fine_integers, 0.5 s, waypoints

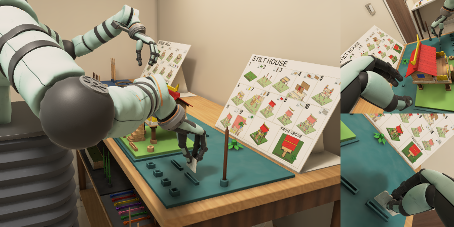R 420 -271 65, 5 0 -100, 100 -3 5, 0, tips 13 34 105, 18 44 105, 4 44 106. L 468 176 241, -18 -26 -95, -61 78 -10, 30, tips 12 -18 105, 18 -61 105, 4 -60 106. Base. Camera 77 -902 388, 40 87 -28, 91 -41 0
42002,-27090,6521,22294,21593,536,0,1278,3399,10461,1751,4427,10546,403,4444,10559,46809,17636,24105,9138,-27227,2834,2974,1246,-1808,10483,1818,-6067,10524,390,-6018,10567,0,0,0

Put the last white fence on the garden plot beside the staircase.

39500,-22259,7781,22286,21587,606,0,1476,4397,10160,1770,3887,10351,403,4145,10360,46812,17645,24097,9136,-27223,2849,2996,1269,-1860,10487,1815,-6026,10521,391,-6024,10564,-3,7,0
